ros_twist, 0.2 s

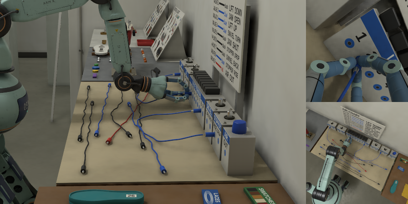R 657 138 832, 96 13 -24, 23 -87 45, 7, tips 0 -10 144, 10 4 144, -12 6 145. Base. Camera 401 -1763 1344, 7 96 -28, 100 -6 2

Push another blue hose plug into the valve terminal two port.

twist: {linear: {x: -0.015, y: 0.002, z: -0.004}, angular: {x: 0.00, y: 0.00, z: 0.00}}
gripper: {position: 0.008}
thumb: {thumb_x: 0.000, thumb_y: 0.000, thumb_z: 0.000}
index: {index_x: 0.000, index_y: 0.000, index_z: 0.000}
middle: {middle_x: 0.000, middle_y: 0.000, middle_z: 0.000}
cmd_vel: {linear: {x: 0.000, y: 0.000}, angular: {z: 0.00}}
